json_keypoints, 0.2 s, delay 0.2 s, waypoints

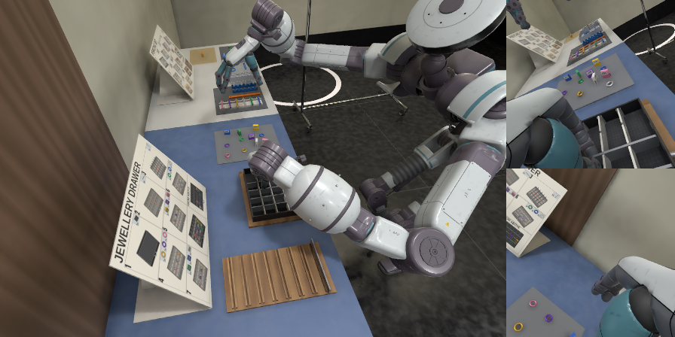R 746 -274 234, 0 0 -100, 100 0 0, 119, tips 21 -14 152, 30 130 154, 6 130 155. L 770 40 30, -4 -8 -100, -9 99 -8, 0, tips 21 -48 153, 25 -69 155, 9 -56 78. Base. Camera 966 719 742, -17 -71 -68, -96 28 -5
{"right": {"points": [746.0, -274.1, 354.1, 676.6, -274.2, 234.1, 815.6, -274.1, 234.1], "thumb": [21.3, -13.5, 151.9], "index": [30.0, 129.6, 153.6], "middle": [5.7, 130.2, 154.5]}, "left": {"points": [774.9, 49.6, 149.0, 769.4, 49.5, 28.7, 771.1, 29.7, 30.3], "thumb": [21.4, -48.4, 152.8], "index": [24.6, -68.6, 154.6], "middle": [8.8, -55.5, 78.5]}, "base": [0.0, 0.0, 0.000]}

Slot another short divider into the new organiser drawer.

{"right": {"points": [746.1, -274.1, 354.0, 676.7, -274.2, 234.0, 815.7, -274.1, 234.0], "thumb": [21.3, -13.4, 152.0], "index": [30.0, 129.5, 153.6]}, "left": {"points": [773.6, 49.9, 149.2, 769.4, 50.0, 28.8, 771.1, 29.0, 30.6], "thumb": [21.3, -44.8, 152.9], "index": [23.8, -72.2, 154.8], "middle": [8.8, -54.7, 79.0]}}
